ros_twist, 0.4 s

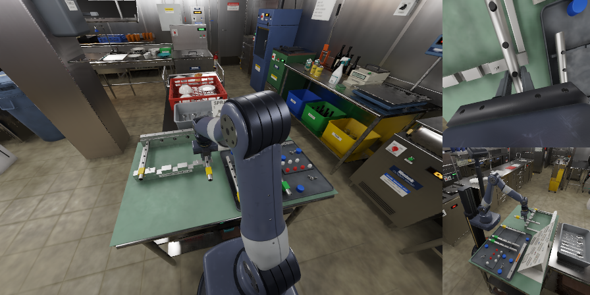R 528 100 106, 16 -1 -99, -1 -100 0, 21. Base. Camera 21 136 656, 70 -16 -69, -22 -98 0

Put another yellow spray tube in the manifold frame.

twist: {linear: {x: 0.111, y: 0.206, z: -0.001}, angular: {x: 0.00, y: 0.00, z: 0.00}}
gripper: {position: 0.000}
cmd_vel: {linear: {x: 0.000, y: 0.000}, angular: {z: 0.000}}
